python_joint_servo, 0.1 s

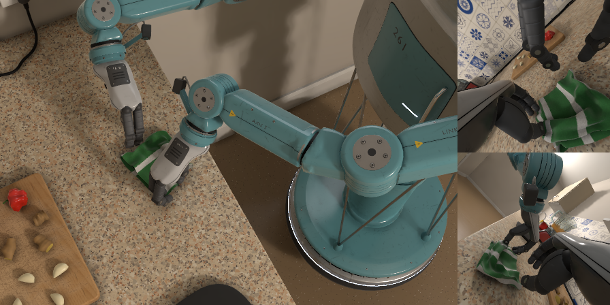R joints 63 15 -15 46 82 -84 -82, 629 -146 967, 18 40 -90, 9 90 42, 24, tips 15 27 124, 21 67 125, 4 67 125. L joints 83 -11 -90 51 40 -84 87, 597 -40 914, -1 7 -100, -93 -36 -2, 24, tips 16 -29 123, 21 -67 124, 4 -69 124. Torso joints 316. Camera 788 434 2094, -24 -37 -90, -88 47 4
right.servo_j([1.100, 0.263, -0.264, 0.811, 1.424, -1.461, -1.436])
right.gripper.move(0.024)
right.move_thumb(0.015, 0.027, 0.124)
right.move_index(0.021, 0.067, 0.125)
right.move_middle(0.004, 0.067, 0.125)
left.servo_j([1.450, -0.192, -1.578, 0.892, 0.690, -1.471, 1.522])
left.gripper.move(0.024)
left.move_thumb(0.016, -0.029, 0.123)
left.move_index(0.021, -0.067, 0.124)
left.move_middle(0.004, -0.069, 0.124)
torso.move(0.316)

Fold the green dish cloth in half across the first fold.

right.servo_j([1.100, 0.263, -0.263, 0.807, 1.424, -1.461, -1.440])
right.gripper.move(0.025)
right.move_middle(0.004, 0.066, 0.125)
left.servo_j([1.447, -0.193, -1.581, 0.889, 0.689, -1.467, 1.522])
left.gripper.move(0.023)
left.move_thumb(0.016, -0.028, 0.124)
left.move_index(0.021, -0.067, 0.125)
left.move_middle(0.004, -0.068, 0.124)
